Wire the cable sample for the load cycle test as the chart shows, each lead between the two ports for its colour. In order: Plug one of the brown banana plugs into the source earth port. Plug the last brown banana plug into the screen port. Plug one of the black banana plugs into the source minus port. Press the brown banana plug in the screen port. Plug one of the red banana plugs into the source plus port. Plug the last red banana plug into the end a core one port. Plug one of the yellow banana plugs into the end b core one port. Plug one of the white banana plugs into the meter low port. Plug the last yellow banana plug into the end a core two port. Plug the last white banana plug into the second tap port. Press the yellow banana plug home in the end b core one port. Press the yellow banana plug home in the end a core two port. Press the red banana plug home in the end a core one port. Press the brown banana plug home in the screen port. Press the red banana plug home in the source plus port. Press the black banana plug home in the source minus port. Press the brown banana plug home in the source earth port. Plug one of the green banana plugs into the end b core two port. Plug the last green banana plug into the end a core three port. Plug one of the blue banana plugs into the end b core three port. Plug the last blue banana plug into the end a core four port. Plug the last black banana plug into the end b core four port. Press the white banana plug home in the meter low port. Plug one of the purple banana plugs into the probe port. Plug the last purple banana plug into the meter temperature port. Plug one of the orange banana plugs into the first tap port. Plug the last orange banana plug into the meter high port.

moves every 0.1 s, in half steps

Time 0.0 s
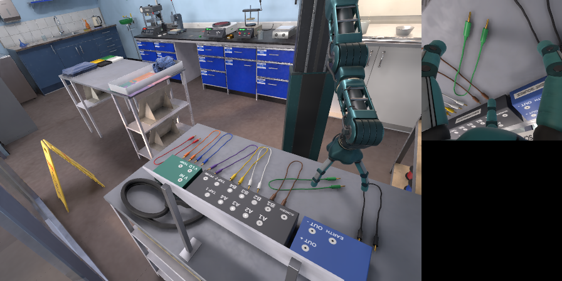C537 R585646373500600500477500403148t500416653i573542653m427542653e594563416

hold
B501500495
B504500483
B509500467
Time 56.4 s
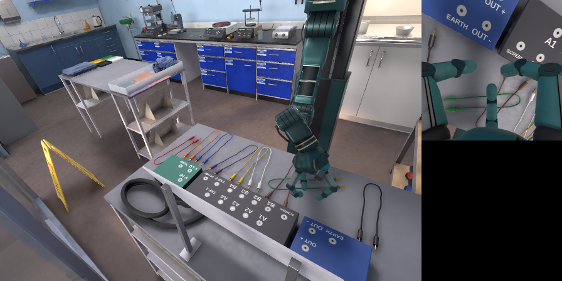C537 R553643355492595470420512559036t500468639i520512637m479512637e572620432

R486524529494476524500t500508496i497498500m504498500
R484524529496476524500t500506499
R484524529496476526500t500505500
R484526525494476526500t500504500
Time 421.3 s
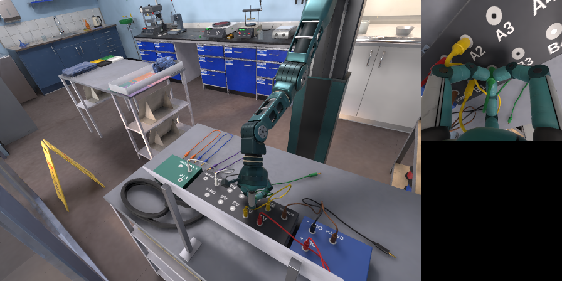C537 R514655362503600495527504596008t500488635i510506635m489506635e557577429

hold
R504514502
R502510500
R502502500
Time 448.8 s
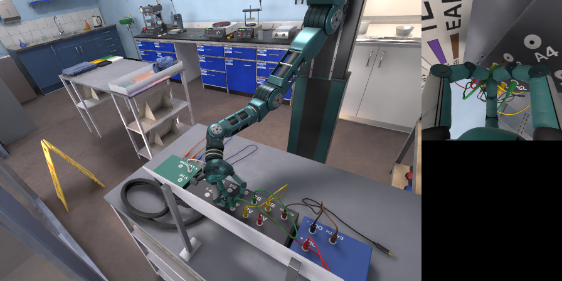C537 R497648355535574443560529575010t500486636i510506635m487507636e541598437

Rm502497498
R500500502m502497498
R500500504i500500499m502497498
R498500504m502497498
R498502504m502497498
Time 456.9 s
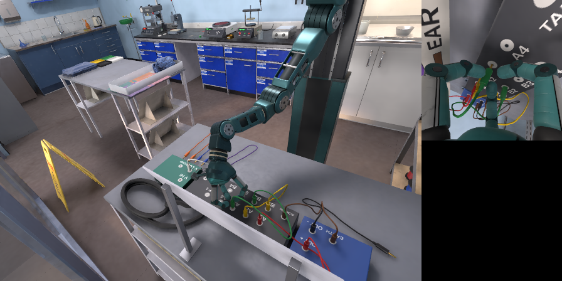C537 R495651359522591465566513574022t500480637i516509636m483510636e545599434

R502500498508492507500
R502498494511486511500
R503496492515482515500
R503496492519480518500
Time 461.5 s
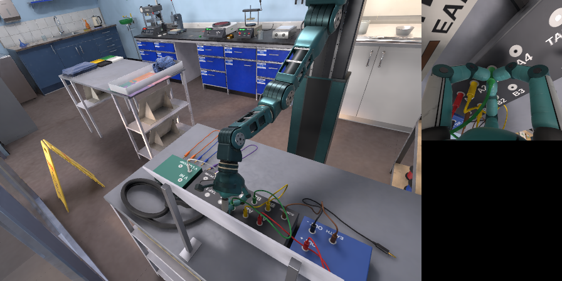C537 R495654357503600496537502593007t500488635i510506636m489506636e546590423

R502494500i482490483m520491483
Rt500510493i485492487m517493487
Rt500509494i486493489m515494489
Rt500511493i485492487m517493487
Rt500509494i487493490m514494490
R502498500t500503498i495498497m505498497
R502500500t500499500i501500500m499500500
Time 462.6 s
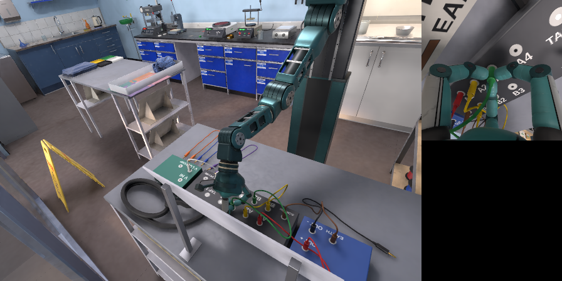C537 R495654357504600496537502593013t500485636i512507636m487508636e546590423

Rt500494500i506504500
Rt500496501
Ri502501501m499501501
hold
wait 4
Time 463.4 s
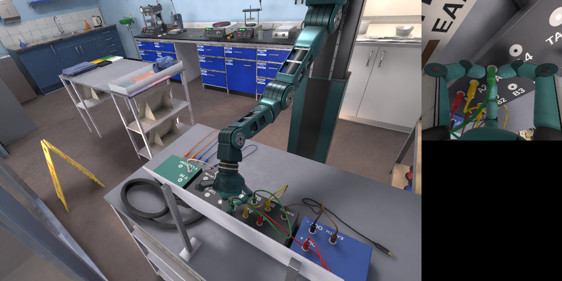C537 R495654357503600497537502593024t500480636i517510637m483510637e546590423

R500492500
R500480500e500484500
R500472500e500472500
R500476500e500474500
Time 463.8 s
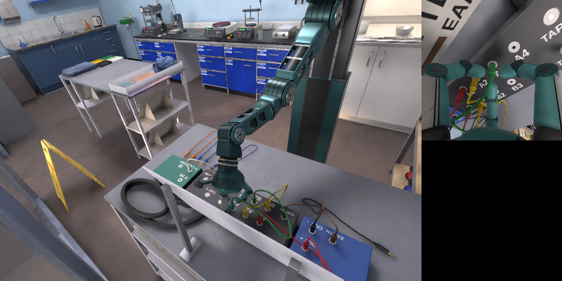C537 R495650357503600496537502593024t500480636i517510637m483510637e546587423

hold
hold
R500500500
hold
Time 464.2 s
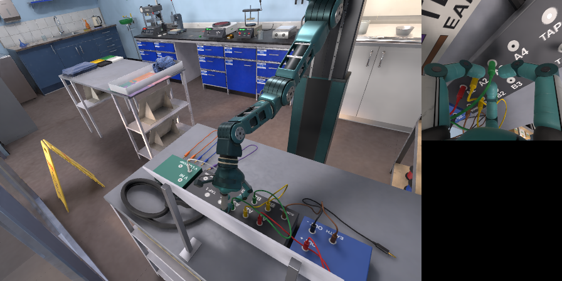C537 R495649357503600497537502593024t500480636i517510637m483510637e546586423

hold
R502480502
R502462504
R505450508504494502500
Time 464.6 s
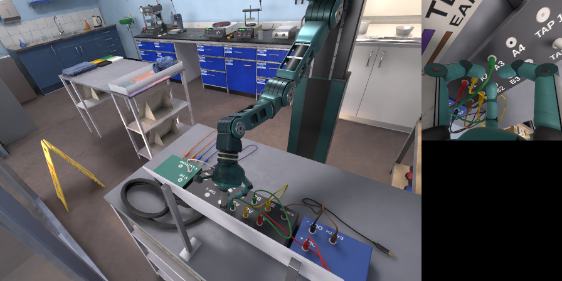C537 R496644358503600497537502593024t500480636i517510637m483510637e546587424

R507450515508488505500
R507458517511480507500
R506470521515474507500
R506476525519470510500
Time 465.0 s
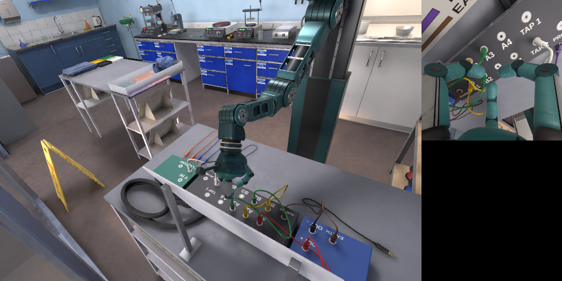C537 R497636362497600506522495598024t500480636i517510637m483510637e547588423

R506480531519470510500
R509484537515470509500
R511486541513470507500
R508490547512468505500
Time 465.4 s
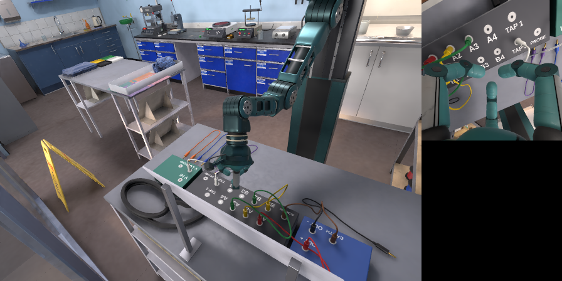C537 R499632371488598515500485599024t500480636i517510637m483510637e549591425

R506490551512466505500
R504494554510466505500
R504496556508466503500
R499500560506466502500
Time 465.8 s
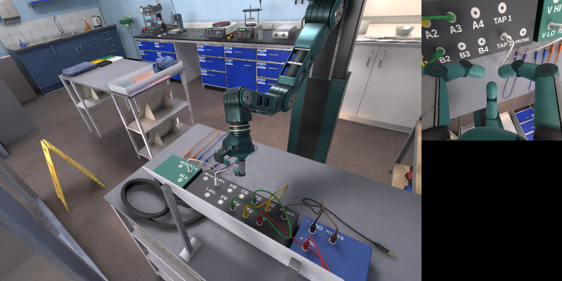C537 R499631381481597517478479595024t500480636i517510637m483510637e550597430

R497502564504466502500
R493506568500468504500
R488508571495468508500
R486512573489472511500
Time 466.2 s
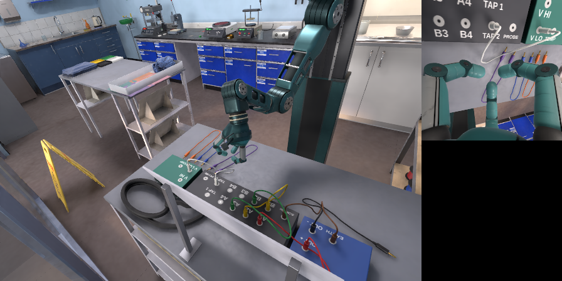C537 R498632395473596510456478587024t500480636i517510637m483510637e552604440

R484514573485474515500
R478518571485476517500
R475522568484478519500
R469528566486478521500
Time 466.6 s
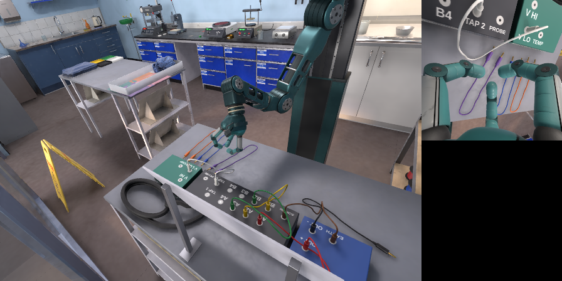C537 R492636412459591491441482579024t500480636i517510637m483510637e557613454

R465534565488476521500
R459538563492474519500
R457542559497470516500
R456544549501468510500
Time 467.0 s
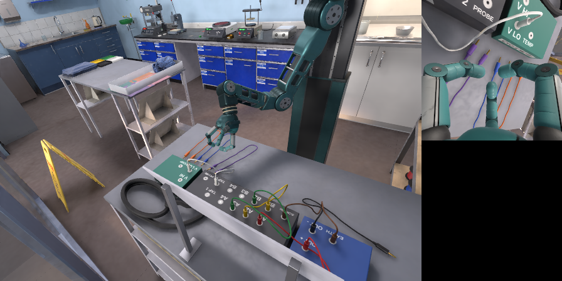C537 R484645425451584477429477566024t500480636i517510637m483510637e559616464

R459546539502466506500
R462544529502466500500
R466542523500466496500
R471540518499466492500
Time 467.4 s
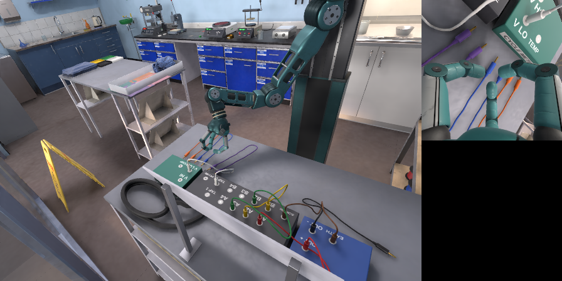C537 R477653430457584467416477549024t500480636i517510637m483510637e551612468

R475540514497466490500
R477538508495466490500
R482536505493470489500
R488530499495478492500
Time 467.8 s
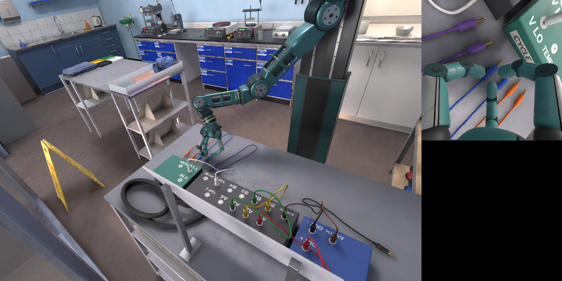C537 R472662432475585453404486526024t500480636i517510637m483510637e536600469

R494524500496486494500
R500514498
R502504500
hold
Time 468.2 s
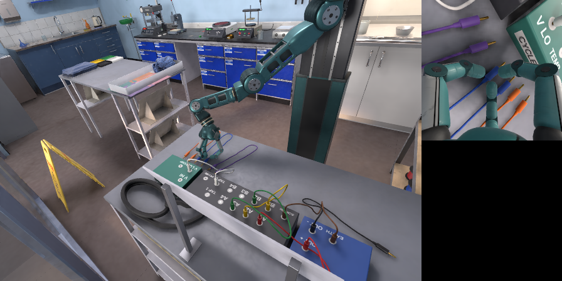C537 R472665432479585451403488522024t500480636i517510637m483510637e529593469

hold
R494508494
R491514489502498502500
R490512493504498504500
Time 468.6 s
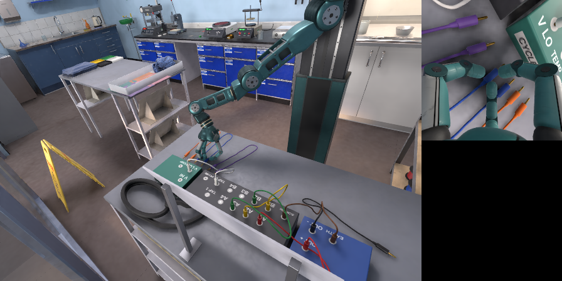C537 R470666430478585452403487521024t500480636i517510637m483510637e527590468

R494508500504498504500
R496508504506500506500
R498510504505500508500
R500510502505500508500
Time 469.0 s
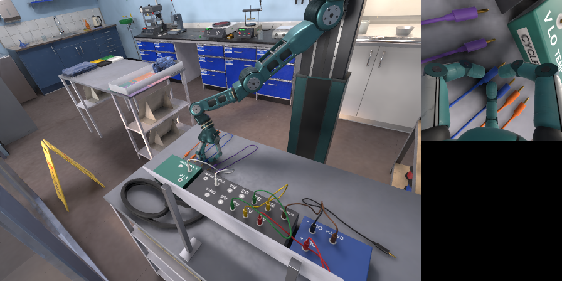C537 R469668431474585455404481520023t500480636i517510637m483510637e528591467

R498506502505500508500
R498506502506500506500
R498504502504500504500
R498502500
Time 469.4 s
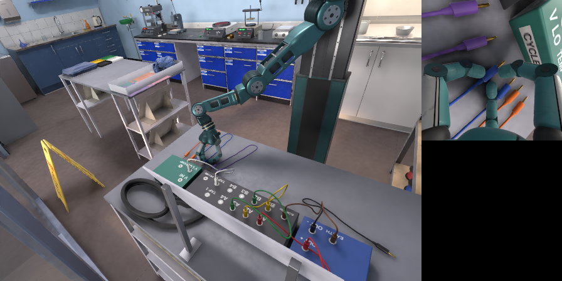C537 R469669432470586458405477519023t500480636i517510637m483510637e531595467

hold
hold
R500502500t500503500i497499500m503498500
R502504498t500506500i496497500m505497500
Ri495497500
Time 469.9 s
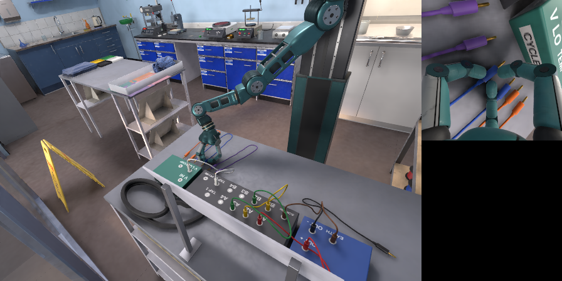C537 R469670432470586458405476519020t500481636i516509637m484509637e531595467

Rt500504500i495497500m504498500
Rt500500499i499499499m501499499
Rt500501498i497498497m504498497
Rt500502498m505497496
